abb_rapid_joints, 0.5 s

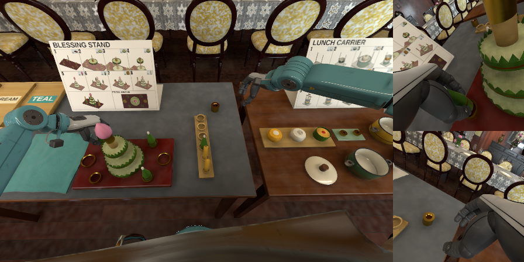R joints 76 56 -88 95 -126 41 -114, 572 -260 153, 4 31 -95, 99 -12 0, 46, tips 15 17 124, 21 78 125, 4 77 125. L joints 30 41 -21 83 69 -68 -29, 503 296 77, -10 -10 -99, -77 64 2, 21, tips 15 -27 124, 21 -63 125, 4 -63 126. Torso joints 364. Base. Head -8 55. Camera 121 -10 609, 57 -8 -82, -14 -99 0
T_ROB_R: MoveAbsJ [76.2,55.8,-88.5,94.7,-126.0,41.5,-113.9], vmax, fine, tool0;
T_ROB_R: g_MoveTo 45.9;
T_ROB_R: Set_thumb [15.2,16.5,124.1];
T_ROB_R: Set_index [20.9,77.6,125.1];
T_ROB_R: Set_middle [4.1,77.3,125.0];
T_ROB_L: MoveAbsJ [30.2,40.5,-21.3,83.3,69.2,-67.9,-29.4], vmax, fine, tool0;
T_ROB_L: g_MoveTo 21.0;
T_ROB_L: Set_thumb [15.0,-27.0,124.1];
T_ROB_L: Set_index [20.8,-62.5,125.2];
T_ROB_L: Set_middle [4.1,-63.3,125.7];
Set_torso [363.6];
Set_base [0.0,0.0,0.0];
Set_head [-8.0,55.0];

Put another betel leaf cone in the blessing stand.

T_ROB_R: Set_thumb [15.3,16.2,123.6];
T_ROB_R: Set_index [20.9,77.6,125.0];
T_ROB_R: Set_middle [4.2,77.4,124.9];
T_ROB_L: MoveAbsJ [29.8,39.7,-21.7,81.3,68.8,-66.5,-31.0], vmax, fine, tool0;
T_ROB_L: g_MoveTo 6.5;
T_ROB_L: Set_thumb [15.2,-38.0,121.2];
T_ROB_L: Set_index [20.5,-56.3,123.3];
T_ROB_L: Set_middle [3.9,-57.8,123.6];
Set_base [0.0,-0.1,0.0];
